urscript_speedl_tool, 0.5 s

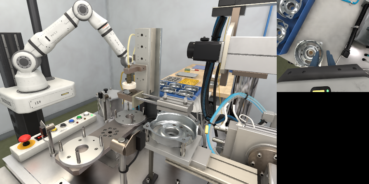R 1 377 1045, 33 94 -1, -2 -1 -100, 24. Camera 1316, 0 34 94, 100 0 0

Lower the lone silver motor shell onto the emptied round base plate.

speedl(in_tool([-0.015, -0.008, 0.054, -0.01, 0.00, 0.02]), a=5)
rq_move(200)
